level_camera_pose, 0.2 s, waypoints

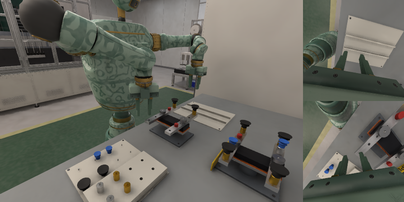R -26 274 540, 1 100 0, 98 -1 19, 35. L 256 243 831, 0 100 0, 73 0 -69, 37. Base. Camera 393, 1 38 92, 100 -2 0
R493568385501600500598499519035 L564561458500600500573500431037 B500500500

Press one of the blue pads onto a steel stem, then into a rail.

R484573377500600500599500517035
